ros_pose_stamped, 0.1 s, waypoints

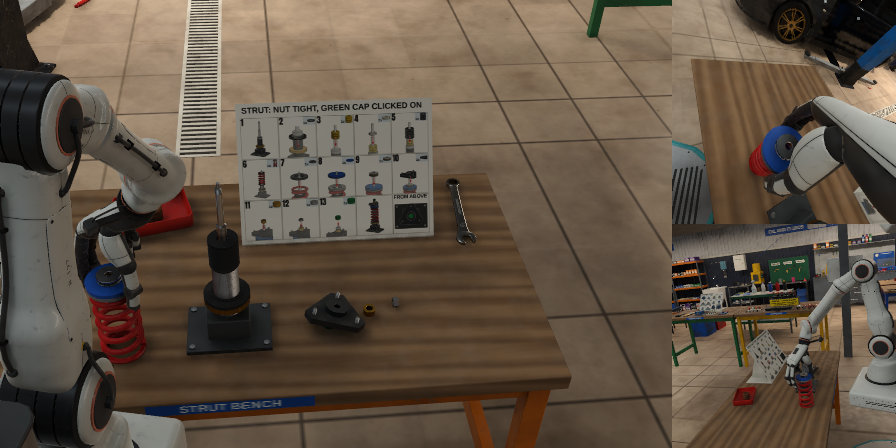R 452 97 852, -18 -6 -98, 54 83 -15, 94, tips 21 12 178, 34 128 178, 9 126 177, -14 58 92, -30 56 83. Base. Camera -550 -407 1861, 77 9 -63, 13 -99 2
pose: {position: {x: 0.4522, y: 0.0969, z: 0.8516}, orientation: {x: -0.287, y: -0.953, z: 0.056, w: 0.076}}
gripper: {position: 0.0943}
thumb: {thumb_x: 0.0214, thumb_y: 0.0115, thumb_z: 0.1775}
index: {index_x: 0.0337, index_y: 0.1279, index_z: 0.1785}
middle: {middle_x: 0.0090, middle_y: 0.1264, middle_z: 0.1774}
ring: {ring_x: -0.0139, ring_y: 0.0576, ring_z: 0.0918}
little: {little_x: -0.0304, little_y: 0.0558, little_z: 0.0825}
base: {forward: 0.0000, left: 0.0000, turn_left: 0.000}

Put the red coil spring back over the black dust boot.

pose: {position: {x: 0.4514, y: 0.0965, z: 0.8437}, orientation: {x: -0.289, y: -0.953, z: 0.057, w: 0.074}}
gripper: {position: 0.1077}
thumb: {thumb_x: 0.0213, thumb_y: 0.0018, thumb_z: 0.1768}
index: {index_x: 0.0338, index_y: 0.1308, index_z: 0.1785}
middle: {middle_x: 0.0091, middle_y: 0.1313, middle_z: 0.1780}
ring: {ring_x: -0.0140, ring_y: 0.0577, ring_z: 0.0938}
little: {little_x: -0.0302, little_y: 0.0558, little_z: 0.0849}
base: {forward: -0.0003, left: 0.0008, turn_left: 0.000}
